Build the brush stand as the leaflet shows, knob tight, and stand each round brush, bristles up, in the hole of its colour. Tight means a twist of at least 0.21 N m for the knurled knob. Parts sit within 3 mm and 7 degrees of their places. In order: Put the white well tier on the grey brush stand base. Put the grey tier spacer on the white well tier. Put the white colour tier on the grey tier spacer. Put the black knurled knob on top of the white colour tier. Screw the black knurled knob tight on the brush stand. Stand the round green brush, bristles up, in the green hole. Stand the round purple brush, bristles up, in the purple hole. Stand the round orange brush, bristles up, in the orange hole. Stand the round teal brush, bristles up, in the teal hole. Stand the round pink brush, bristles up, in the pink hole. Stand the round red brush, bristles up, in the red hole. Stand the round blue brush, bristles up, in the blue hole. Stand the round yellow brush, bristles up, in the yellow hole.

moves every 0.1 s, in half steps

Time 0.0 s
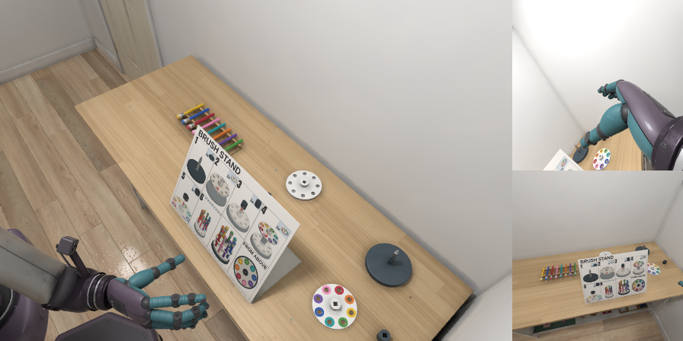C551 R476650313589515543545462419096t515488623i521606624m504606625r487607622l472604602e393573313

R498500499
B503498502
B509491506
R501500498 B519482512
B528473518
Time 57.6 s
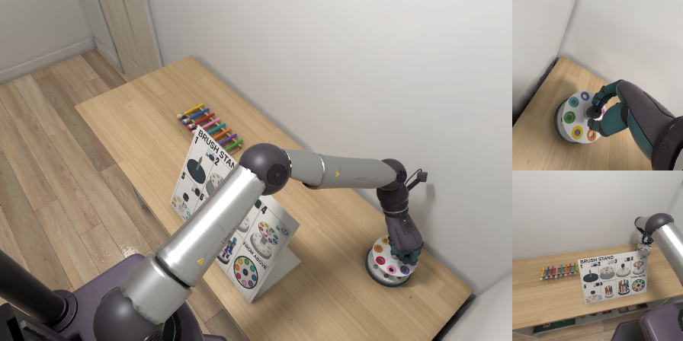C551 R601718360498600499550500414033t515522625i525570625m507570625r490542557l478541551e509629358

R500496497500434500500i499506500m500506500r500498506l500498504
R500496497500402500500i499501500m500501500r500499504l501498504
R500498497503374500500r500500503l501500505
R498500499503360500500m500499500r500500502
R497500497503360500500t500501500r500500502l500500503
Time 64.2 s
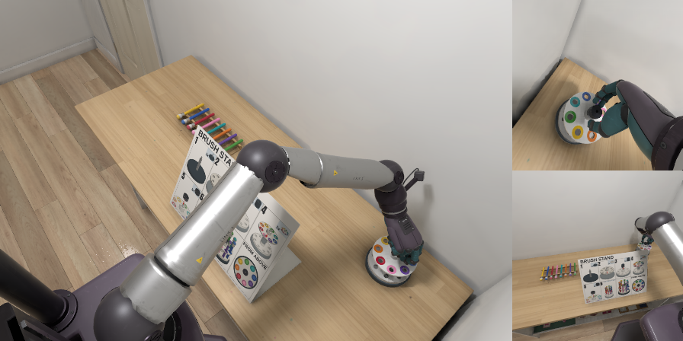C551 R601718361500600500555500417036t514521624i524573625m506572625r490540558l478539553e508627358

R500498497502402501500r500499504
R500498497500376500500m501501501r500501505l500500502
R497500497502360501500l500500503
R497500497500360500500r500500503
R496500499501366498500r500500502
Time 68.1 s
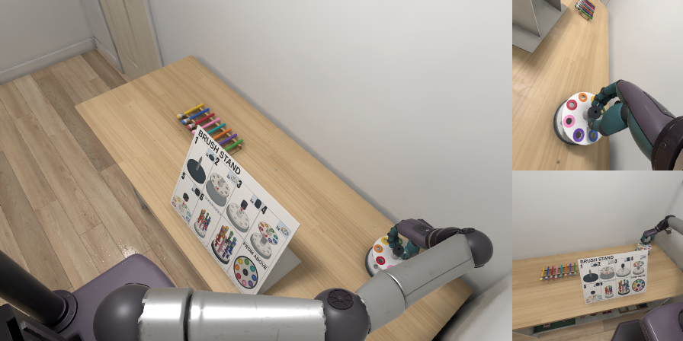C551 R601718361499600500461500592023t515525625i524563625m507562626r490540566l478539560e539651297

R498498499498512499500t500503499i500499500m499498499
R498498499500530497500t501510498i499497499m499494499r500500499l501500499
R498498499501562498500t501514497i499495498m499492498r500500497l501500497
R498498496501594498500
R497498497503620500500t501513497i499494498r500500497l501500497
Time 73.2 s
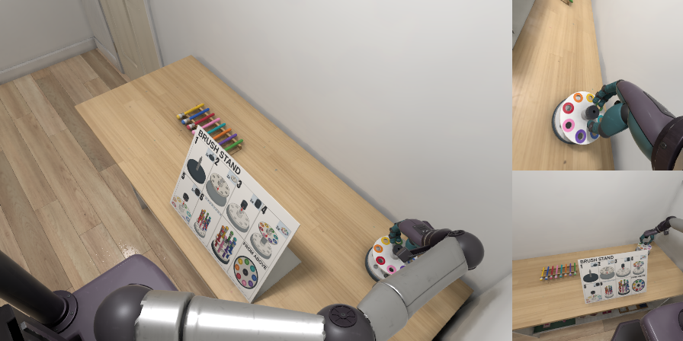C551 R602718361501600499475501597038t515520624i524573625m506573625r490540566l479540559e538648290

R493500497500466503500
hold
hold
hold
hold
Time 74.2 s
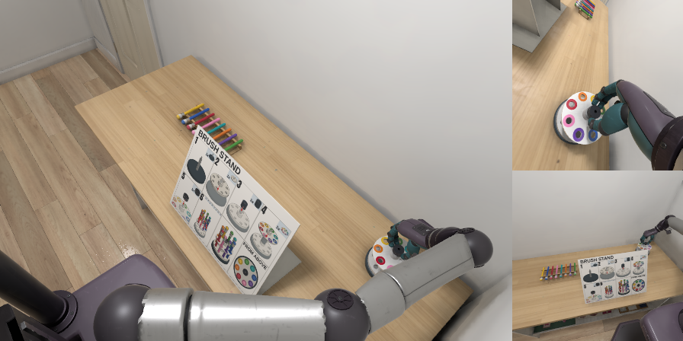C551 R601718361500600500461500592025t515526625i524565625m506565625r490540566l479540559e539651296

Rt500499500i500495500m500495500
Ri500495500m500495500
Ri499500500m500495500
R498498499500504500500t500503500i500498500m500499500
R498498496500518500500t501510498i499496499m500498499r500500499
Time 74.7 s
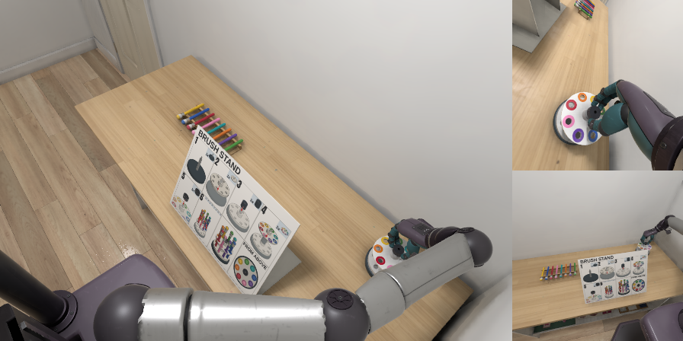C551 R601718361500600500462500593022t515525625i524563626m506561626r490540566l479540559e539651296

R498498496500540500500t501516496i499492497m500496497r500500497l500500497
R498498496500574500500m500495497
R500498497500604500500t502514497i499492498m499493498r500500497
R498498496501628498500m499493498r500500497l501501498e470390419
R497498497501638498500t503516496i498490497m499492497r500500497l501501498
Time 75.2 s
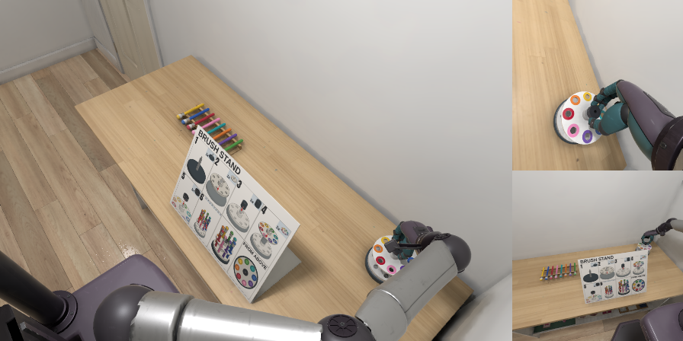C551 R602718361499600498517502598019t515527625i524562626m506560625r490540562l479540555e536640283

R495500496501632498500t502514496i498491497m500494497r500500497l500501498
R494502498501622498500t502516496m500494497r500500497l500500498
R493502497501614498500t503519495i499490497m500493497l500500498
R494500495501608498500r500501498l500501498
R494500495501606498500t505519495m500492497l500501498e419408720
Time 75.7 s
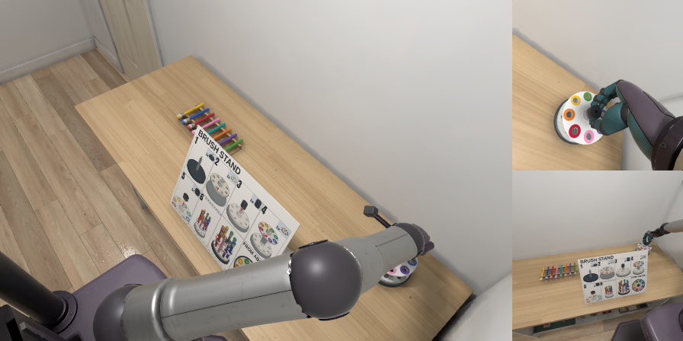C551 R601718360498600500582501557018t513528624i525561626m506561625r490541558l478541552e527612299

R495500496500606497500i498490497r500501499e410446728
R495500496498610499500
R496498499498616499500t505517495i497489496r499501499
R496498499497626497500
R496498502497638497500
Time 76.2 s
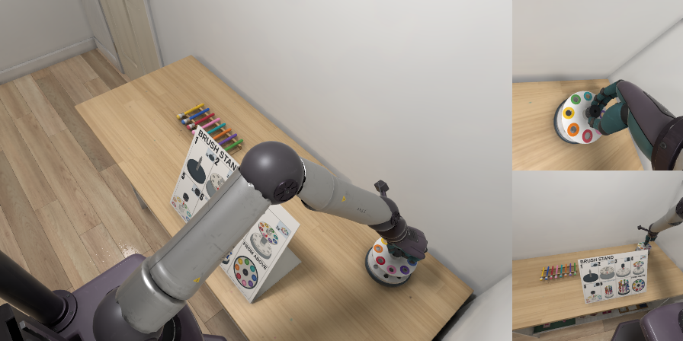C551 R601718359498600502599502484018t516528624i524562626m506559625r490542557l478542551e511607339

R495498503496644499500r500502499
R495498503496644499500
R493498505496624499500
R493498505496598499500
R493498505497564500500
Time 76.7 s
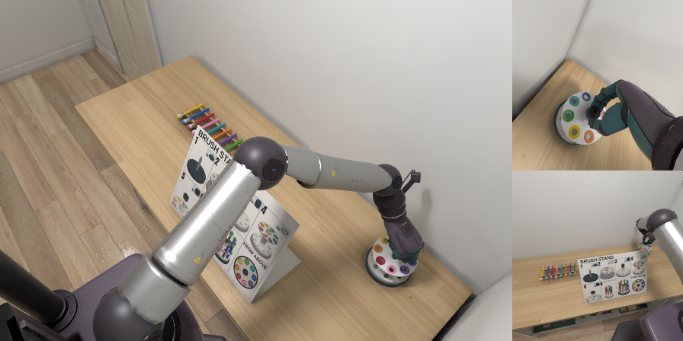C551 R601718359500600501555500416019t515526624i523561625m506559625r490543556l478542551e507624357

hold
R496498505499516502500
Rt502520494i499490497m500494497
hold
hold
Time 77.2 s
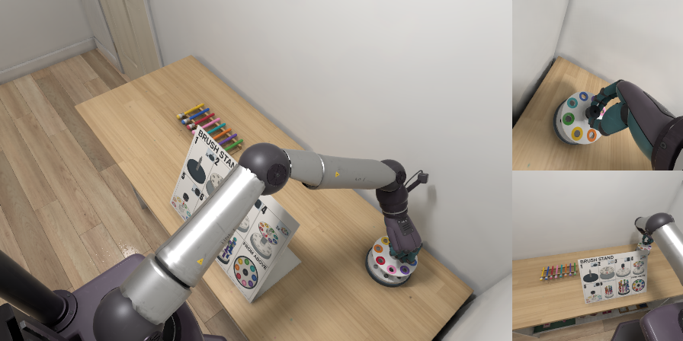C551 R601718360500600500545500411019t515527624i524562626m507560625r490543556l478542551e509629358

Rt502517495
R499498502500496500500t501508499i499495499m500497499
R499498502500494500500t500499500i500501500m499500500
Rt500498500i500502500m500502500
R499500502502492501500t500496500i500504500m500504500
R499500502502482501500t500491500i500511500m501513500r500498502l500499502
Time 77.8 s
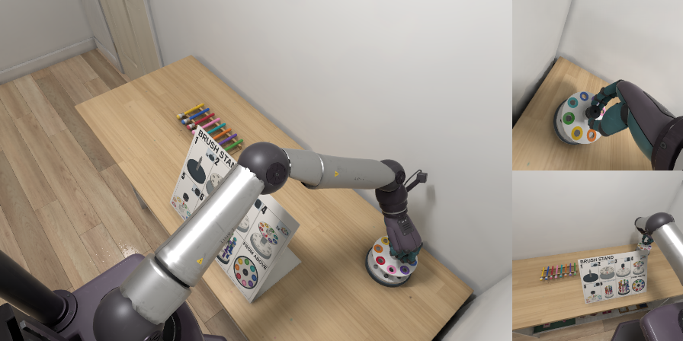C551 R601718360500600500547500412024t515525624i524565626m506563625r490543556l478542551e508628358

R500500500500464500500t500495500m500513500r500497504l501497503
R500500497500434500500t500498500i499505500m500508500r500498507l501498505e482444488
R503498497500402500500t500501500m500501500l500499503
R501498498500376500500t500501500m500499500r500499503l500500502
R498498499500360500500r500500502l500500502
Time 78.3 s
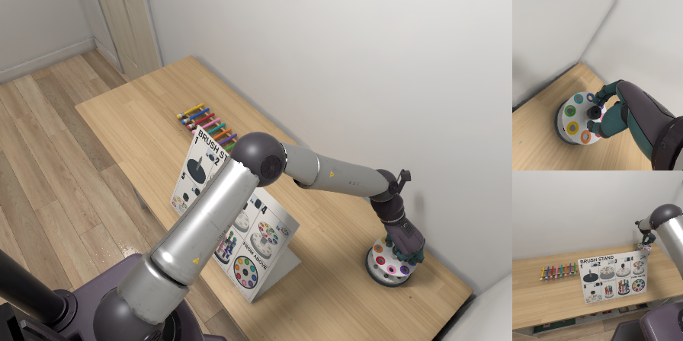C551 R601718360499600500581501441038t515520625i524573626m507573625r490540563l478539556e506618355

R497500500501360498500r500500502
R497500500501366498500r500500502l500500502
R499498502503374500500r500500502
R500496503504380498500l501500502
R503490503504384498500e598524255
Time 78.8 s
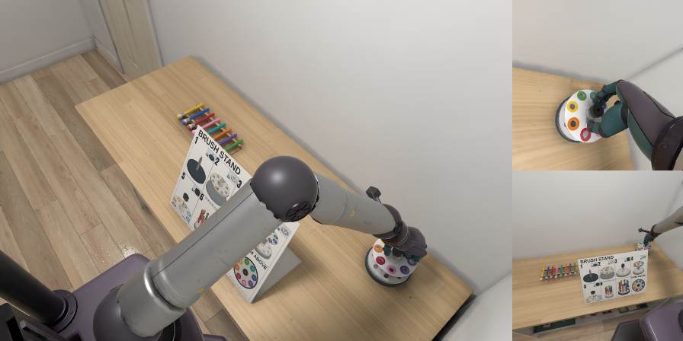C551 R600720360497600499597503524038t515520624i523573626m507573625r490540566l478539559e517606326

R503488503505388497500e590566256
R504484501505388497500e577606272
R506486499505388497500
R507484495507378498500
R506486492506366499500
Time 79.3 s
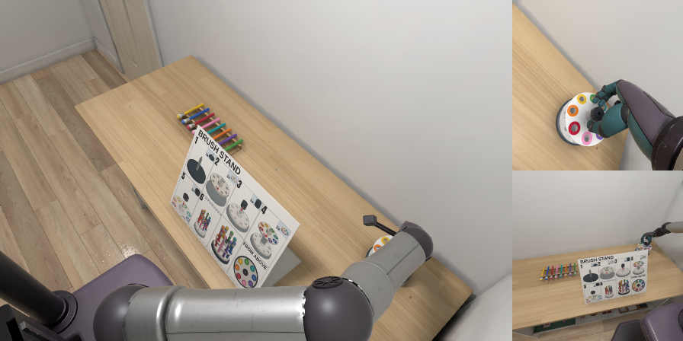C551 R601719362499600498554502584038t515520624i523573626m507573625r490540566l479539560e532623286

R505492491506360499500
R502496491504360501500
R498500493505382504500
R494500495503408503500
R491500495503442503500
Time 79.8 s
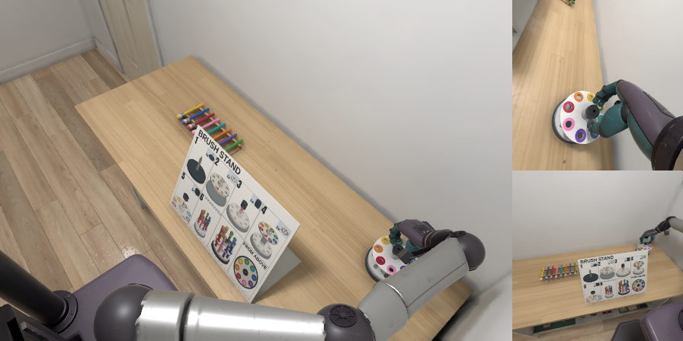C551 R602718361501600500474500597038t515520624i523573626m507573625r490540566l479539560e538648291

R493500497502468501500
hold
hold
hold
hold
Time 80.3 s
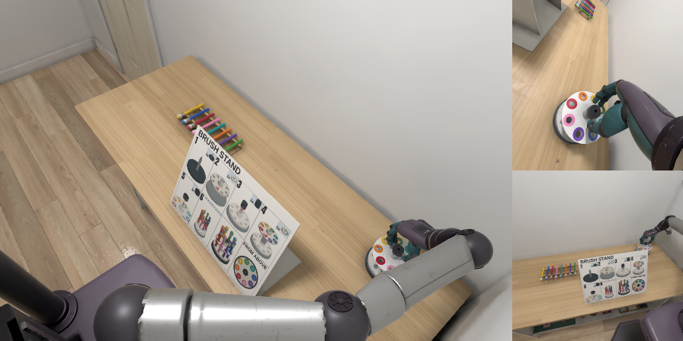C551 R601718361500600501461500592038t515520624i523573626m507573625r490540566l479539560e539651296

Rt500504500i500494499m500496500
Rt500505500i500493499m500495500
Rt500505500i500494500m500495500
Rt500505500i500496500m500495500
Rt500504500i500495500m500495500
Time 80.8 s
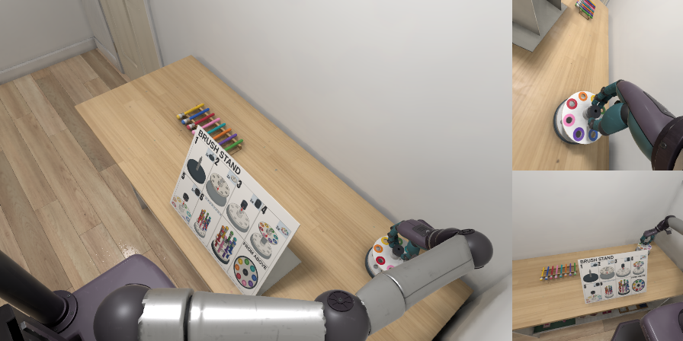C551 R601718361500600500461500592025t515526625i524565625m507566625r490540566l479539560e539652296

Rt500500499i500495500m500495500
Rt500499500i500500499m500495500
R497498500500512500500i500501500m500495500
R497498497500530500500i500499500m500499500
R498498496500562500500t501507498i500495499m499498498r500500499l500500499
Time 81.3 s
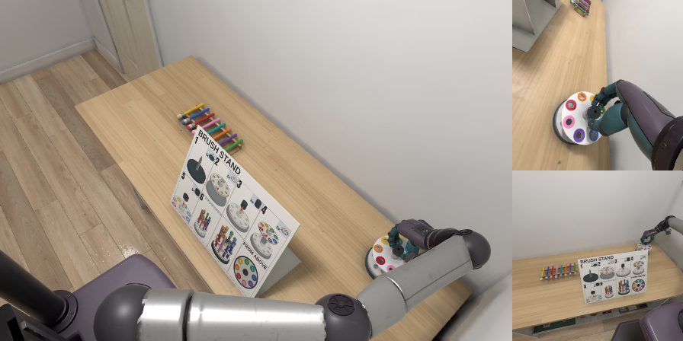C551 R601718361500600500468500595024t515525625i524564626m507562626r490540566l479539560e539650294

R498498496500592500500t501513497i499493498m499496497r500500497l500500497e482436398
R498498496500618500500t502516496i499492498m499493497
R495496496500632500500t502516496i498491498m500492497r500500497l501500497
R494498498501632498500i498491497r500500497
R493498497501624498500r500500497l501501498
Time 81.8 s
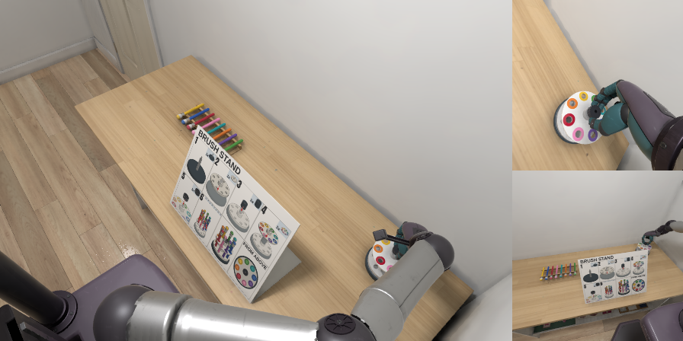C551 R602718361499600498543502590020t514527624i524562625m506561625r490540562l479539556e534632281

R493500497501616498500t503516495r500500497l500500498
R493500497501610498500r500500497l500500498
R493500497500606497500e424388711
R494498495500606497500r500501498l500501498e413424728
R493498497500608497500e405462735
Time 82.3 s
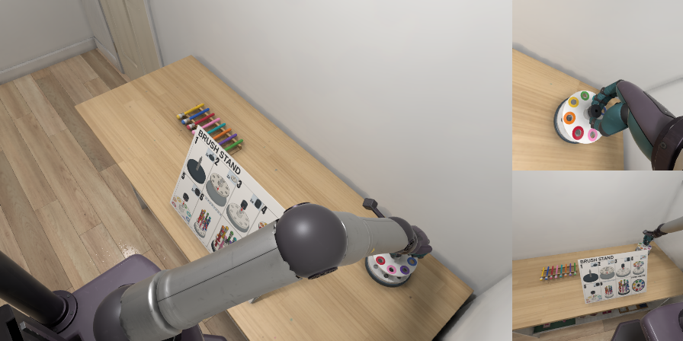C551 R601719360499600499592501540019t514529623i524564625m506562625r490540558l479540552e523607310

R494496498500614497500e400496728
R496496499497620497500t504514497i499489497r499501498l500501499
R494496501497632497500
R496496502495642496500
R495496503495644496500t501515496r500502499
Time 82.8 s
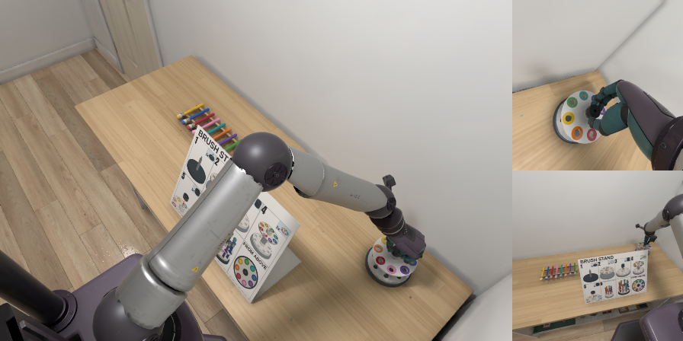C551 R601718359499600500591501459019t516527624i525563625m506560624r490542556l478541551e507611348

R493496505497638497500
R493498505497614497500
R493498505498586499500
R495498503497554500500
hold
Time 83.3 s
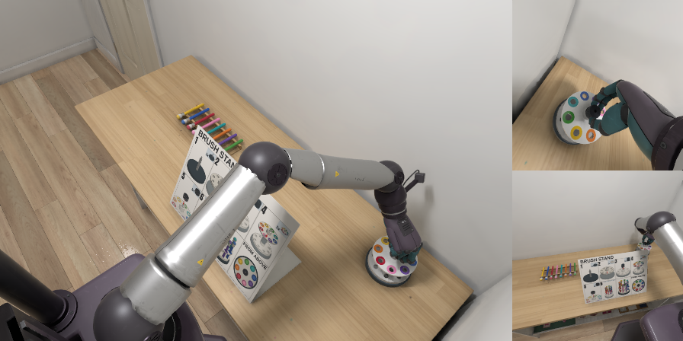C551 R600718360500600499548499412019t514528624i525562625m506561625r490543556l478541551e509627357

hold
hold
hold
hold
R497498500500498500500t503512497i498493498m500495498
R497498500500494500500t501504499i499498499m500498499
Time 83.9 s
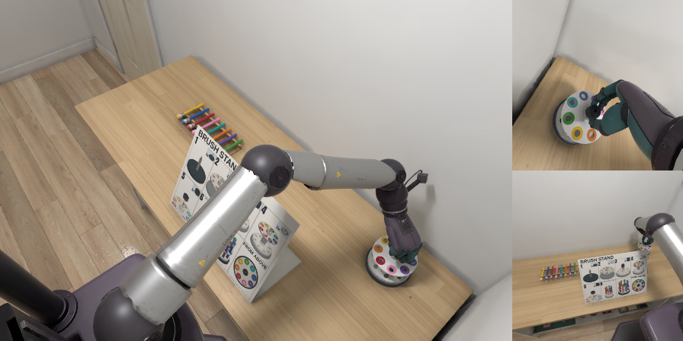C551 R600718360499600498545499411019t514528624i525563625m506561625r490543556l478541551e510629357

Rt500499500i500501500m500501500
R499498502500494500500t499497500i500503500m500503500
R500498500501484498500t500495500i500504500m500504500
R500498500503466500500t500492500i500509500m500511500r500498504l500500503
R500498497503434500500t501496500i499507500m500511500l500499503e480440486
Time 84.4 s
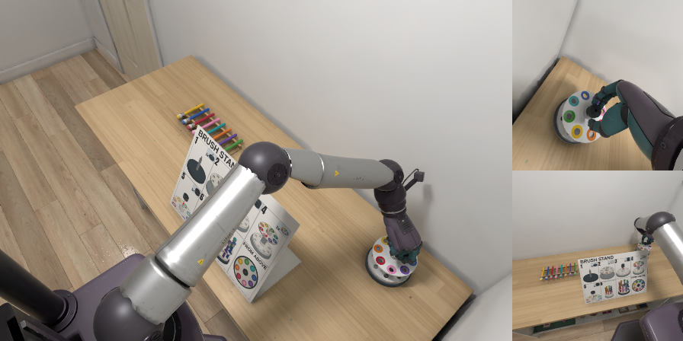C551 R600718361500600499553499415031t514522624i525569626m506568625r490542557l478541552e508627358

R501498496500402500500i499504500m500506500r500498506l501498506
R501498496500376500500r500500504
R500498497500360500500i500499500m500499500r500500504l500500503
R498500499501360498500m500499500l500500502
R498500499503366500500r500500502
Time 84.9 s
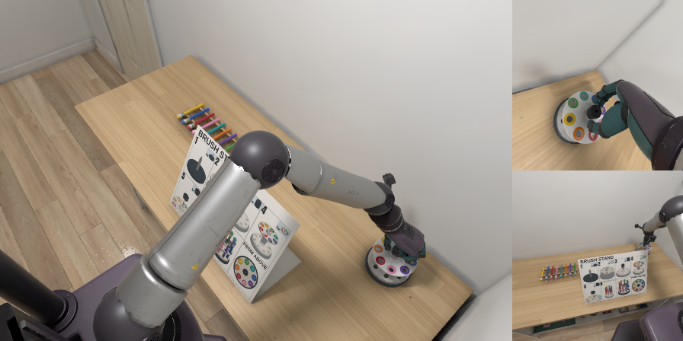C551 R601719360499600499597501474038t515521624i524573626m506573625r490541564l478540558e507611347

R499498502504376498500r500500502
R500496500504384498500l500500501
R502492501504390498500r500499501e596518264
R504488501504392498500e590556262
R506486499504394498500e579592273
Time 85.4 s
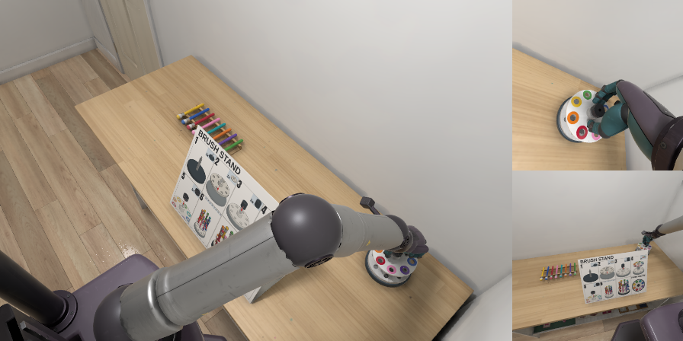C551 R600720361499600498587502550037t515521624i524573626m506573625r490540566l478539560e523608310

R506486499505394497500e567624297
R507486498507386498500e556656332
R507488495506372499500e551676389
R506490492504362501500e545676457
R502494491504358501500
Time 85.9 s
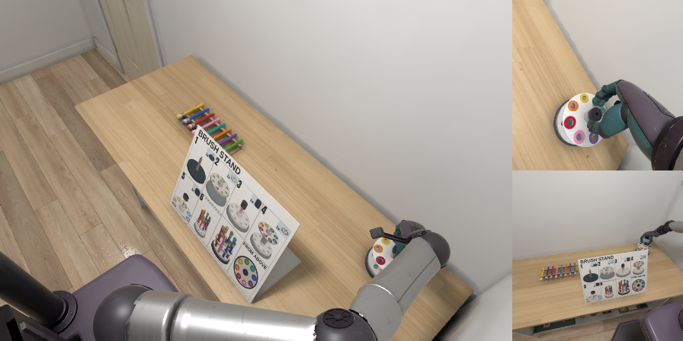C551 R601718362501600498527502596037t515521624i524573626m506573625r490540566l478539560e534634281

R499498492503374503500
R495500493503398503500
R492500494503432503500
R491500495502460504500
R494500495500482503500
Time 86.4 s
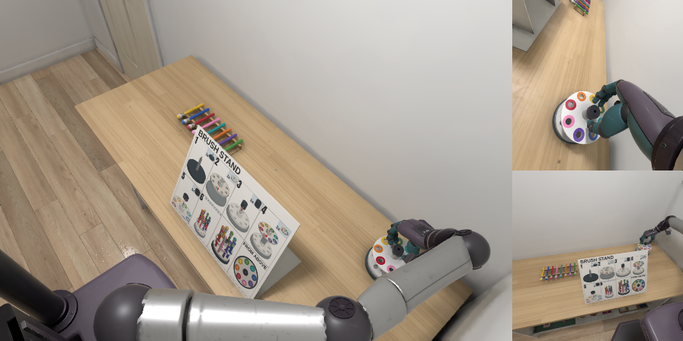C551 R601718361501600501464500593037t515521624i524573626m506573625r490540566l478539560e539650294

hold
hold
hold
R497498500
R497498500t500504500i500494500m500495500
hold
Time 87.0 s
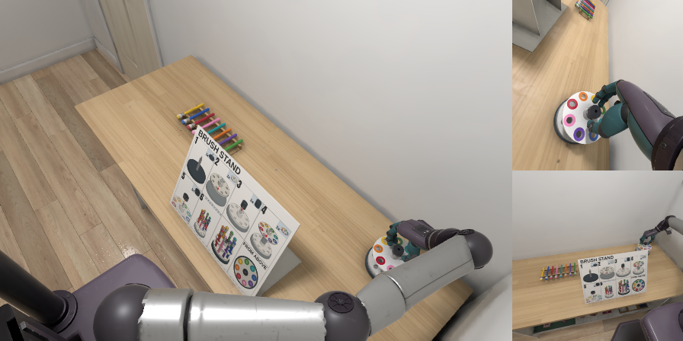C551 R601718361500600500461500592035t515522624i524571626m506572625r490540566l478539560e539651296

Rt500504500i500494500m500495500
Rt500503500i500494500m500495500
Rt500503500i500494500m500495500
Rt500503500i500494500m500495500
Rt500499500i500499499m500495500
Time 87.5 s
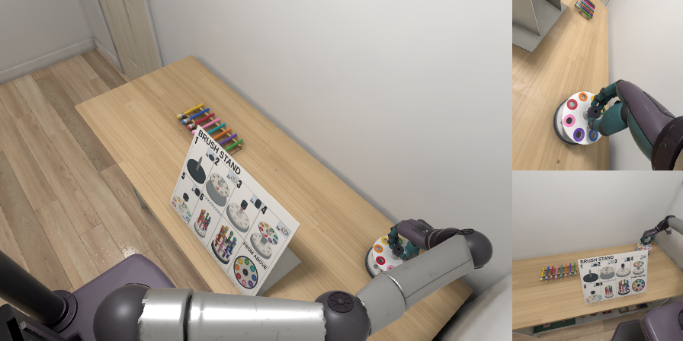C551 R601718361500600500461500592023t515526624i524563626m506563626r490540566l478539560e539651296

Rt500501500i499497499m500499500
Rt500508498i499494498m500498498r500500499l501500499
Rt501514497i499491498m500495498r500500497l501500497
R498498499500508500500m500495498
R498498499500524500500r500500497l501500497
R498498499500550500500m499495498r500500497
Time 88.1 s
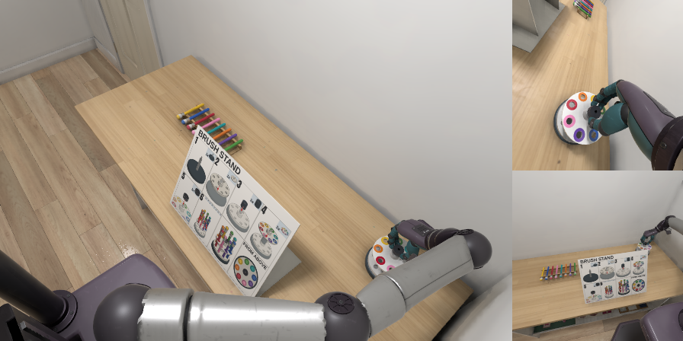C551 R601718361500600500464500593020t515527624i525562626m507563625r490540563l479539556e539651294

R498498499500584500500t501513497m499494498r500500497l500500498
R497498497501612498500t501514496i498491497m499493497r500500497l500500498
R497498497501630498500t502516496i498490497r500500497l500500498
R497500497501634498500t502517495r500501497l500501498
R494500498501626498500l500501498
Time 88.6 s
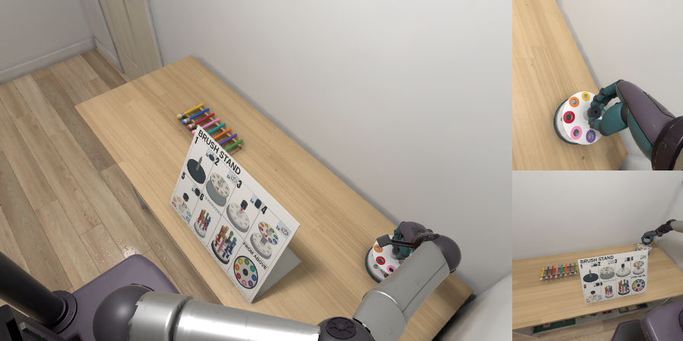C551 R601718361500600499531501595019t515527624i525561626m506562625r490540558l479540553e534633281

R494500498501616498500
R494500498501608498500r500501499l500501499e441364658
R495500496501606498500
R495500496501606498500e419420720
R497500497500608497500t506515496i497490497m500492497r499501499l500501499
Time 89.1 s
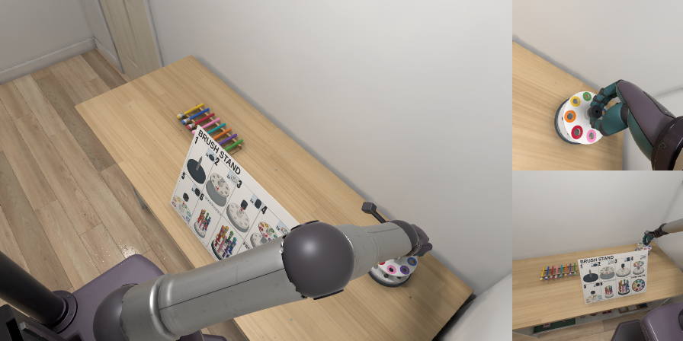C551 R601718360499600500587501549018t512529623i525561626m505563625r490541557l478541551e523607308

R497500497498612499500
R497498497498616499500e404524713
R497498500497626497500
R497498500496638499500e438578653
R496498502496644499500
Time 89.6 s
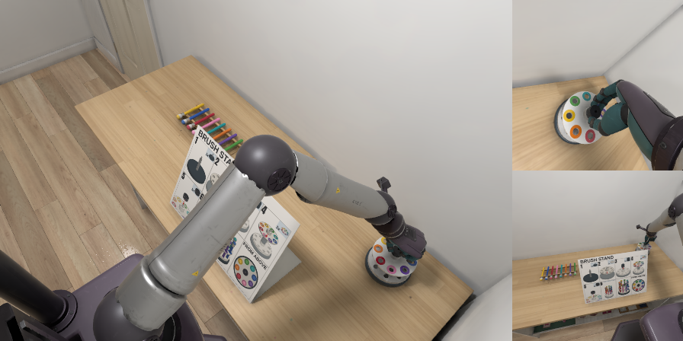C551 R601718360499600501596501473019t516528624i524562626m505561624r490542556l478542551e507610347

R495498503496642499500
R495500503496622499500t502517495m501495498r500501500
R493500505497596500500
R495500503497562500500
R495500503
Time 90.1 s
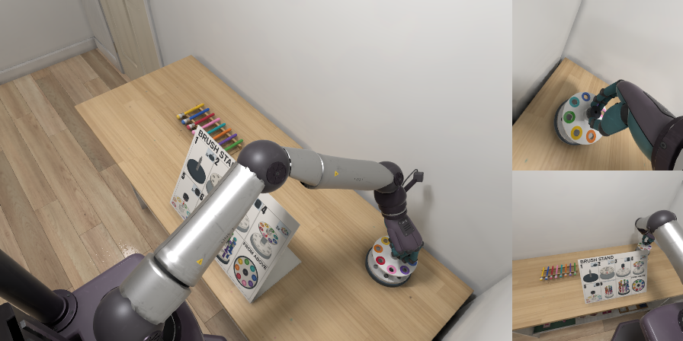C551 R601718360500600500551500414019t514527624i524561626m506562625r490543556l478542551e509627357

Rt504516496
Rt504511497i498492497m500496498
R496500502502502501500t504512497
Rt503513497i498490497m500494498
Ri498490497
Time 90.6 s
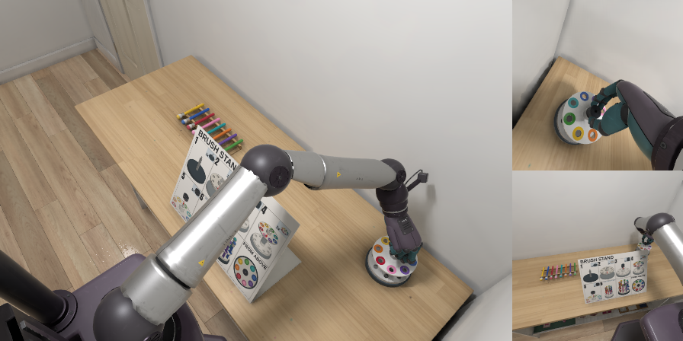C551 R601718360500600499545499411020t516528624i525562626m507563625r490543556l478542551e510629357

R497500500500498500500t501506499i499495499m500497499
R499500502500494500500t500499500i500501500m500501500
Rt500497500i500503500m500503500
Rt500495500i500504500m500504500
R498500499500486500500t500492500i500511499m500508500r500498502l500499501
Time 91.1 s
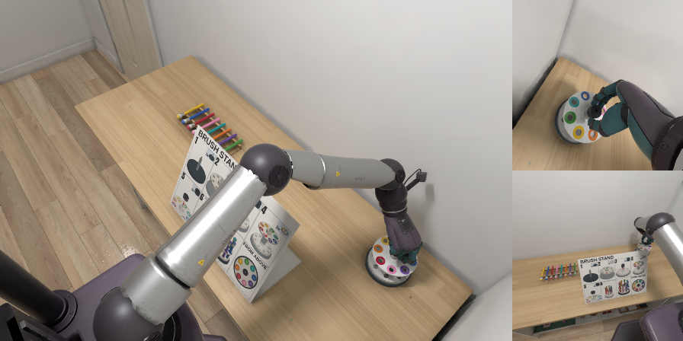C551 R601718361500600499547499412028t515524624i525567626m506567625r490543556l478542551e509629357

R498498499500472500500t500496500i499510499m500508500r500498506l501498505
R498498496500442500500i499505499r500500505l500498504
R500498497502412501500i499500500m500501500r500500503l501498504
R501498496502384501500r500500502l501498503
R500498497503364500500i500499500r500500502l501499503
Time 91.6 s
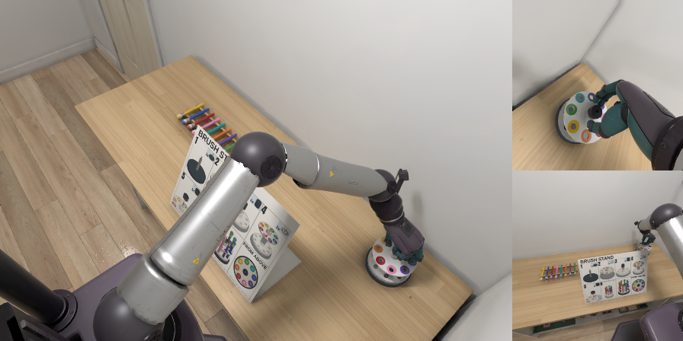C551 R601718361499600500583501444038t515521624i524573625m506573625r490541562l479538557e506619356

R498498496501360498500r500500502
R496498499501364498500r500500502
R496498499501372498500r500500502l500500501
R497498500503380497500
R500494500504386498500r500499501l500501501e600510259
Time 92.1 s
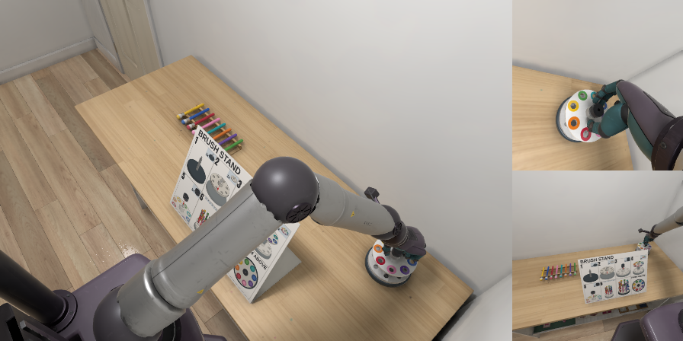C551 R600720360498600499596502526037t515521624i524573625m506573625r490541565l479538559e515606330

R503490500505390497500r500499501e595548253
R506486499505390497500e585588262
R507484498505390497500
R507484498506384499500
R507486495506372499500
